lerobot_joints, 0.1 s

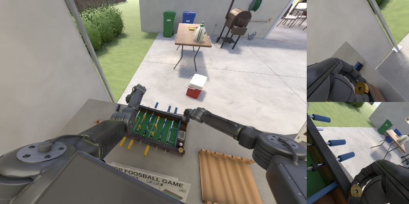R joints 66 19 -102 67 43 -35 54, 604 -44 100, -1 0 -100, 93 38 0, 18, tips 12 23 104, 20 52 105, 5 54 105, -8 36 47, -18 36 43. L joints 43 6 12 42 -41 -80 85, 590 404 102, 0 0 -100, 5 -100 0, 21, tips 13 -22 105, 20 -56 106, 5 -56 106, -8 -34 55, -18 -33 50. Torso joints 860. Base. Camera 129 30 748, 62 24 -75, 36 -93 0
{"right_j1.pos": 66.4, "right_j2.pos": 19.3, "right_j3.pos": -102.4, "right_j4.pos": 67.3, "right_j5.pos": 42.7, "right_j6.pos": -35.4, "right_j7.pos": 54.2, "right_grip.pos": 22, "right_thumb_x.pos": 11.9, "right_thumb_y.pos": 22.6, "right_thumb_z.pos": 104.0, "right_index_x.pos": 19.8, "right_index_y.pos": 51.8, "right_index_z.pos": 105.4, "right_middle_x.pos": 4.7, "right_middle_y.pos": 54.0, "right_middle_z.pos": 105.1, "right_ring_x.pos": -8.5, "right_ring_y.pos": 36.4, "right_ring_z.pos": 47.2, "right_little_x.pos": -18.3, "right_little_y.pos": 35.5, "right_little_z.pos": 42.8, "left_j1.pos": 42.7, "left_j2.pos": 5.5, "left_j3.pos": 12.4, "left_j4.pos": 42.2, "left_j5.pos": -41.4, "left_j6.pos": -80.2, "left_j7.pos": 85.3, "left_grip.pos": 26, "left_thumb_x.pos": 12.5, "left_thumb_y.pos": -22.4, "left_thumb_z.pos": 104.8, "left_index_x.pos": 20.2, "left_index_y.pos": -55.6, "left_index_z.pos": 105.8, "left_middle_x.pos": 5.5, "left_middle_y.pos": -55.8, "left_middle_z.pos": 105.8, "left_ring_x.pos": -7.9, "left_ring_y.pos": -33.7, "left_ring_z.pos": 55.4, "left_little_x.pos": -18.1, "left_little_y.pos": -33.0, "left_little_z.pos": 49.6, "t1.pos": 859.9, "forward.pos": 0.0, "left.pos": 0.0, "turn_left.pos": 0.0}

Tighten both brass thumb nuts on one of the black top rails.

{"right_j1.pos": 66.4, "right_j2.pos": 19.5, "right_j3.pos": -102.4, "right_j4.pos": 67.5, "right_j5.pos": 42.6, "right_j6.pos": -35.5, "right_j7.pos": 54.3, "right_grip.pos": 4, "right_thumb_x.pos": 12.3, "right_thumb_y.pos": 35.6, "right_thumb_z.pos": 100.2, "right_index_x.pos": 18.1, "right_index_y.pos": 41.9, "right_index_z.pos": 101.8, "right_middle_x.pos": 5.4, "right_middle_y.pos": 46.5, "right_middle_z.pos": 102.0, "right_ring_x.pos": -8.7, "right_ring_y.pos": 35.7, "right_ring_z.pos": 46.8, "right_little_x.pos": -17.9, "right_little_y.pos": 35.1, "right_little_z.pos": 42.8, "left_j1.pos": 32.9, "left_j2.pos": 6.5, "left_j3.pos": 11.0, "left_j4.pos": 58.5, "left_j5.pos": -33.1, "left_j6.pos": -73.6, "left_j7.pos": 63.3, "left_grip.pos": 5, "left_thumb_x.pos": 13.5, "left_thumb_y.pos": -33.4, "left_thumb_z.pos": 101.8, "left_index_x.pos": 19.2, "left_index_y.pos": -50.5, "left_index_z.pos": 103.8, "left_middle_x.pos": 5.5, "left_middle_y.pos": -47.8, "left_middle_z.pos": 102.8, "left_ring_x.pos": -7.9, "left_ring_y.pos": -33.7, "left_ring_z.pos": 52.3, "left_little_x.pos": -18.1, "left_little_y.pos": -33.0, "left_little_z.pos": 47.6, "t1.pos": 859.8, "forward.pos": 0.0, "left.pos": 0.0, "turn_left.pos": 0.0}
